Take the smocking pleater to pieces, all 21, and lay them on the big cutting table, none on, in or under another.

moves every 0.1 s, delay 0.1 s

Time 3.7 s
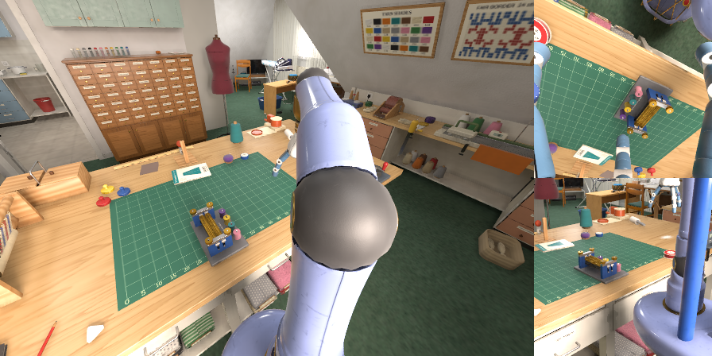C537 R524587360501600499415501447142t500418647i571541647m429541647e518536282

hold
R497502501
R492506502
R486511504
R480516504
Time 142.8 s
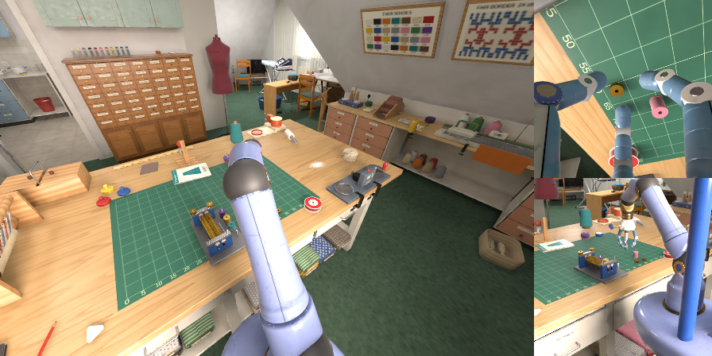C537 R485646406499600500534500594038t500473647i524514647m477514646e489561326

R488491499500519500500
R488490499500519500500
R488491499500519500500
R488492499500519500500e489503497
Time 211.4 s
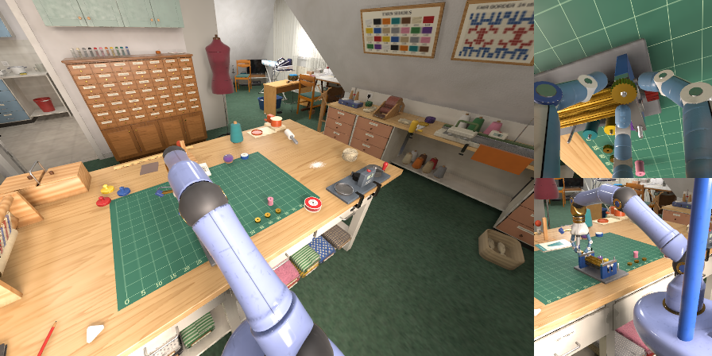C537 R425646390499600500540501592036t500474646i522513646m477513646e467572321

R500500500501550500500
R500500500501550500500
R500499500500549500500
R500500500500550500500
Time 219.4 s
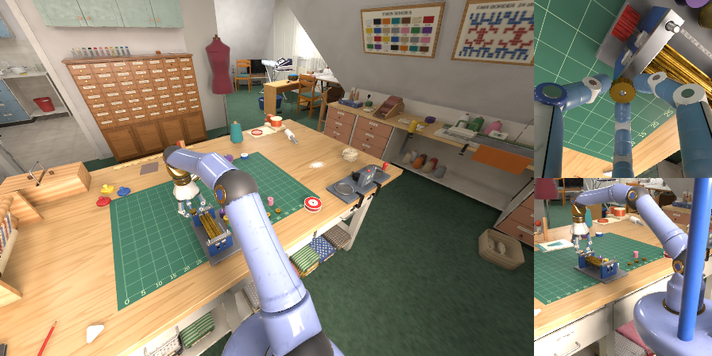C537 R426646389501600501563501423027t500477647i518510646m482510647e483572333

Rm495503500
Ri503502500
hold
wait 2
R500500500500504500500
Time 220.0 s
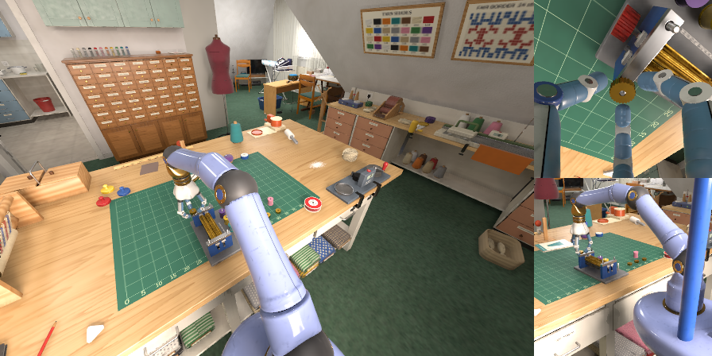C537 R426646389501600501563501423035t500474647i522513646m478513647e483572333

R500500500500511500500
R501499500500521500500
R501499500500530500500
R500500500500538500500
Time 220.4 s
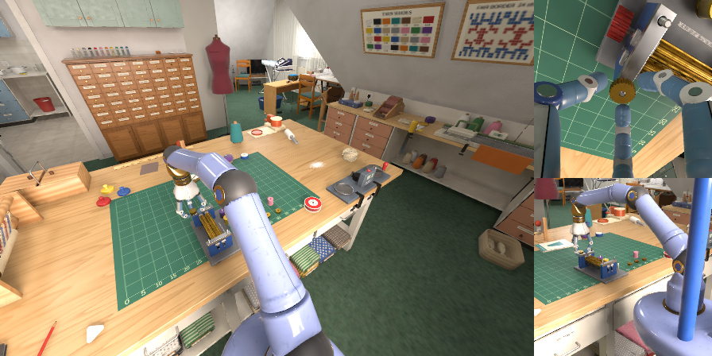C537 R426645388501600501544501410035t500474647i522513646m478513647e482572332

R500500500500545500500
R500499500500548500500
R500499500500550500500
R500500500500550500500
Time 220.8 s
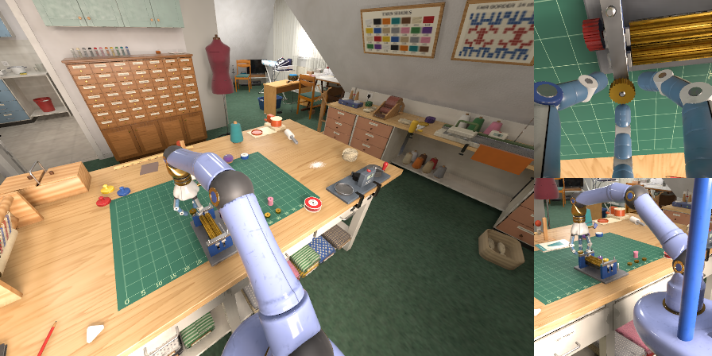C537 R425645388501600500480501402036t500474647i522513646m478513647e480571330

R500500500500550500500
R500500500500550500500
R500500500500549500500
R500500500500550500500
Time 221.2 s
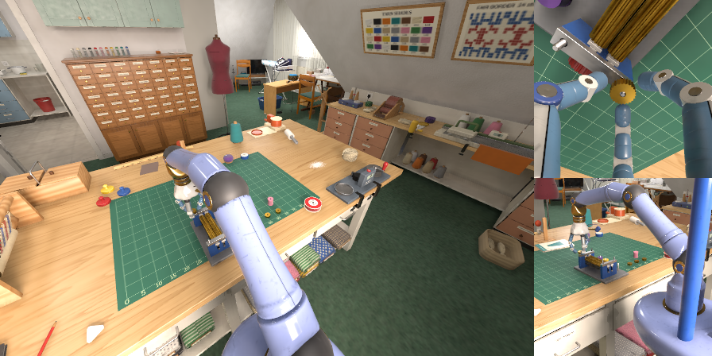C537 R424646388501600500419501442036t500474647i522513646m478513647e477570328

R500499500500550500500
R499499499499550500500e490501493
R500500500499550500500
R500501500500549500500
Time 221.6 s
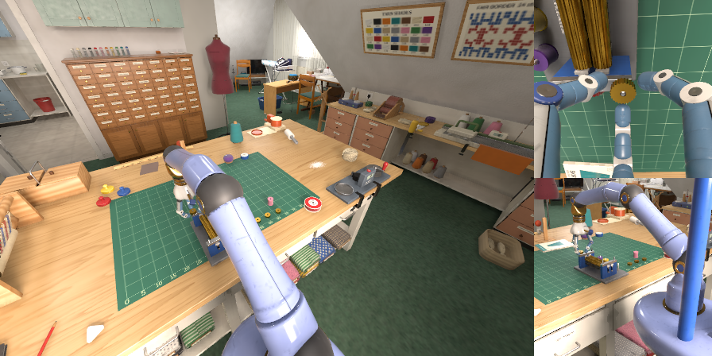C537 R423645388500600498401500513036t500474647i522513646m478513647e474571325

R501500500500549500500
R501499500500550500500
R500500500500550500500
R500500500500550500500
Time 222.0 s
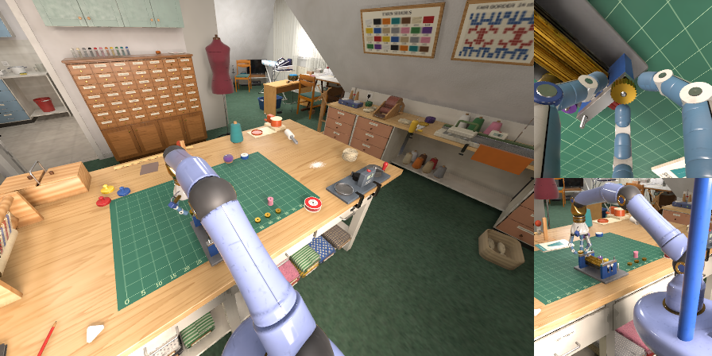C537 R424646390499600499436500577036t500474647i522513646m478513647e471571323

R500500500500549500500
R500500500500550500500
R500499500500550500500
R500499499500550500500
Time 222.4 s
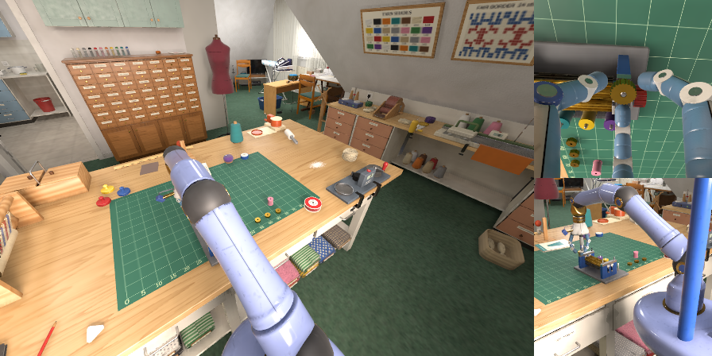C537 R424646390498600499495501600036t500474647i522513646m478513647e469571322

R500500500500550500500
R500500500500549500500
R501500500500550500500
R500500500500550500500
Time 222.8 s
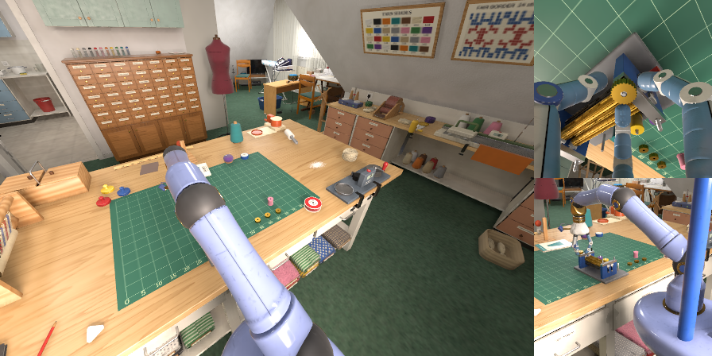C537 R425646390498600500571501571036t500474647i522513646m478513647e466572319

R500500500500550500500
R500500500500549500500
R501500500500550500500
R501500500500550499500
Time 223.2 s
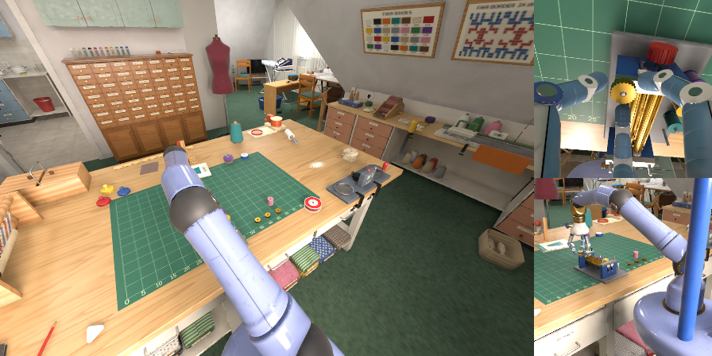C537 R426646390499600501600501504036t500474647i522513646m478513647e463573318

R500500500500549499500
R500499500500547500500
R500499500500542500500
R500499500500534500500
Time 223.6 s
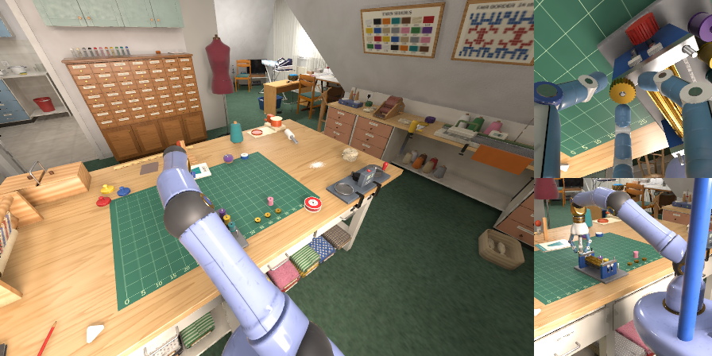C537 R426645389500600501579501438036t500474647i522513646m478513647e461575317

R499500500500526500500
R500500500500516500500e495503497
hold
R500500500
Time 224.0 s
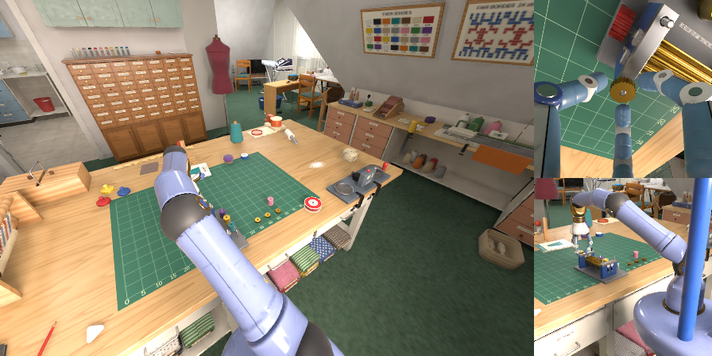C537 R426646388501600501554500416036t500474647i522513646m478513647e459576316

R500500500500500500500
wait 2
Rt500505500i496498500m505498500
hold
Rt500505500i496498500m505497500
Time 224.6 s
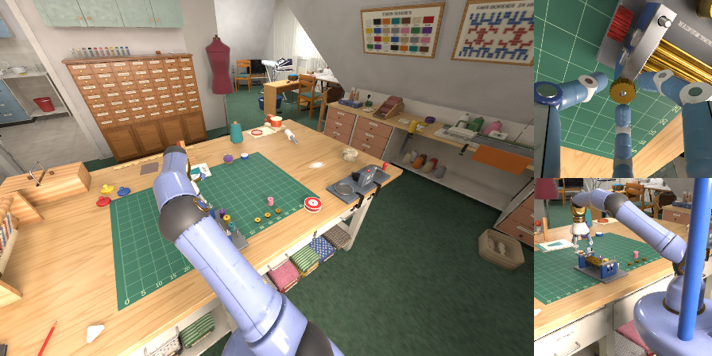C537 R426646389501600501554500416032t500476647i521512646m479512647e459576316

Rt500505500i496498500m505497500
Rt500505500i496498500m505497500
Rt500501500i496498500m505497500
Rt500503499i497498499m504498498
